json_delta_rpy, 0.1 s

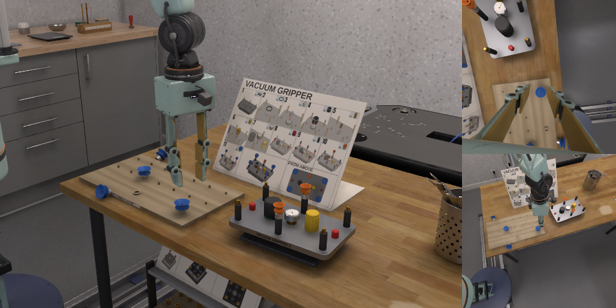R 686 290 132, 2 0 -100, -26 -97 -1, 52. Base. Camera 1532 -524 650, -61 70 -37, 75 66 0

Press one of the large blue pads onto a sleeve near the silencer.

{"arm": {"position": {"x": -6.2, "y": -0.2, "z": -11.4}}}
